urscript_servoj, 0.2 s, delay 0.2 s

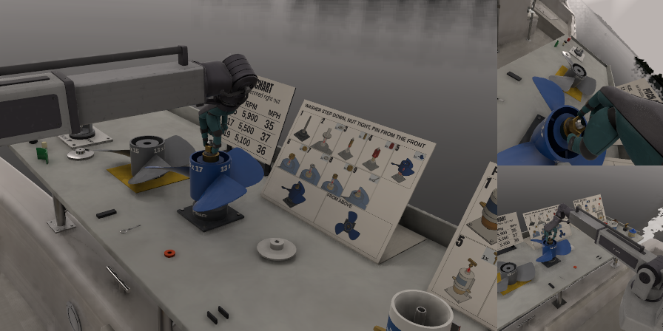R joints 24 92 240 37 -88 -85, 747 -193 1019, 0 0 -100, 49 87 0, 17, tips 15 22 122, 16 73 123, 7 36 87, -9 31 78, -18 32 70. Torso joints 694. Base. Camera -207 -883 1470, 79 48 -39, 53 -85 4
servoj([0.4252, 1.6061, 0.240, 0.6409, -1.5423, -1.4819])
rq_move(207)
set_thumb([0.015, 0.022, 0.122])
set_index([0.016, 0.073, 0.123])
set_middle([0.007, 0.036, 0.087])
set_ring([-0.009, 0.031, 0.078])
set_little([-0.018, 0.032, 0.070])
set_torso([0.694])
set_base([0.000, 0.000, 0.0000])

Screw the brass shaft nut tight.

servoj([0.4126, 1.6079, 0.196, 0.5716, -1.3075, -1.1323])
rq_move(232)
set_thumb([0.015, 0.028, 0.122])
set_index([0.016, 0.068, 0.123])
set_ring([-0.009, 0.031, 0.077])
set_little([-0.018, 0.032, 0.071])
set_base([0.000, 0.000, 0.0001])
